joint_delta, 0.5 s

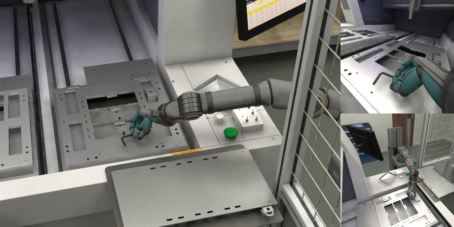R joints 21 66 20 34 -55 40 102, 749 -225 -12, 61 12 -78, 19 -98 0, 0, tips 15 30 91, 16 44 92, 6 37 57. Torso joints 444. Camera 932 923 979, -20 -76 -62, -97 25 0

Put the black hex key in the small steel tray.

R529357485662505498546500t500502499i501497498m500500500
